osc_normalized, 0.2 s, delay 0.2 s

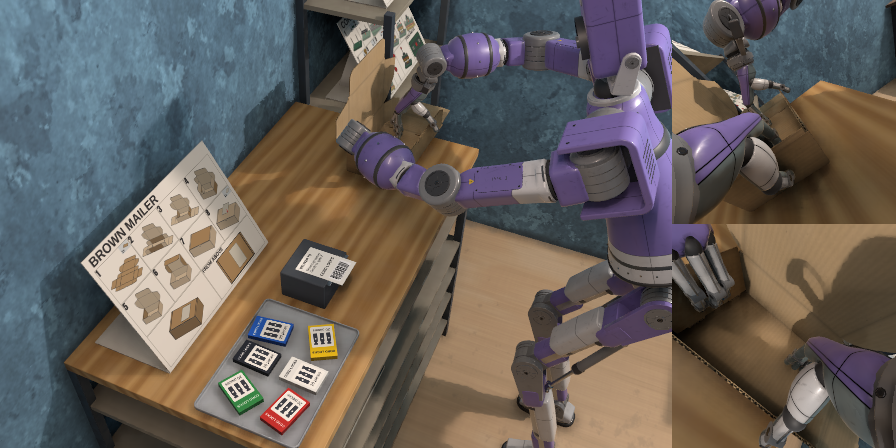R 555 -228 861, -40 -2 -91, 91 5 -40, 96, tips 15 -9 123, 21 105 124, 4 106 125, -12 107 122. L 587 -34 860, -1 -14 -99, 5 99 -14, 18, tips 15 -33 123, 21 -66 125, 4 -67 125, -12 -69 121. Base. Camera 67 1389 2067, 30 -66 -68, -91 -41 0

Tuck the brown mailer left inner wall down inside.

[0.000, 0.000, 0.000, 0.000, 0.000, 0.000, -1.00, 0.000, 0.000, 0.000, 0.000, 0.000, 0.000, 0.000, 0.000, 0.000, 0.000, 0.000, 0.000, 0.000, 0.000, 0.000, 0.000, 0.000, 0.000, 1.00, -0.005, 0.003, 0.007, 0.002, 0.007, -0.001, -0.001, 0.006, -0.001, 0.000, 0.011, 0.001, 0.000, 0.000, 0.000]
